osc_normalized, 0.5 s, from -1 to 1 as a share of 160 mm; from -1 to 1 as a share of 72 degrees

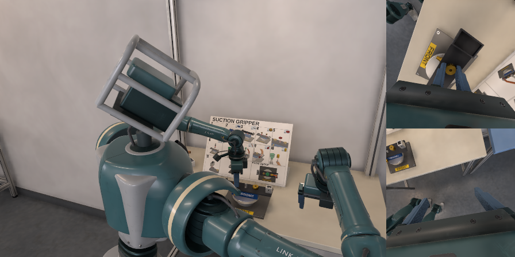R 398 -300 1104, 34 18 -92, 47 -88 1, 110. L 497 152 921, 0 0 -100, 66 76 0, 23. Base. Camera -257 -634 1644, 52 76 -39, 81 -59 -6

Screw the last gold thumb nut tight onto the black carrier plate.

[0.000, 0.000, 0.000, 0.000, 0.000, 0.000, -1.00, 0.000, 0.000, 0.000, 0.000, 0.000, 0.000, 0.31, 0.000, 0.000, 0.000]
